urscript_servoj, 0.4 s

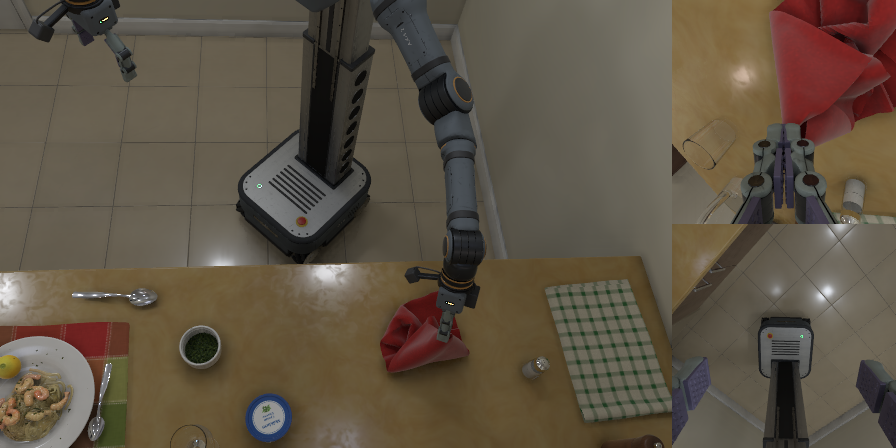R joints 106 -23 11 7 -115 25, 607 27 502, 0 0 -100, 0 -100 0, 106. L joints 23 63 45 53 -62 -110, 460 781 172, 32 32 -89, -88 -24 -40, 0. Torso joints 903. Camera 918 759 1295, -39 -24 -89, -66 75 8
servoj([1.8508, -0.3978, 0.1892, 0.1189, -2.0150, 0.4345]) # right
rq_move(0) # right
servoj([0.3945, 1.1047, 0.7827, 0.9212, -1.0770, -1.9284]) # left
rq_move(255) # left
set_torso([0.903])

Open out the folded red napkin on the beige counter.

servoj([1.8503, -0.3977, 0.1903, 0.1187, -2.0162, 0.4345]) # right
servoj([0.3688, 1.1318, 0.8276, 0.9382, -1.1097, -1.8907]) # left
